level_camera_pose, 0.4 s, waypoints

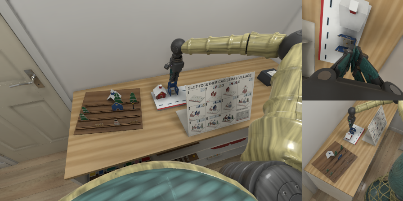R 151 616 738, 0 100 0, -27 0 96, 2. Base. Head -24 49. Camera 742, 0 75 66, 100 0 0
R538654435500600500473500596002 B500500500 E500500

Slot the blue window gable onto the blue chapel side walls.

R538655434500600499473501596000
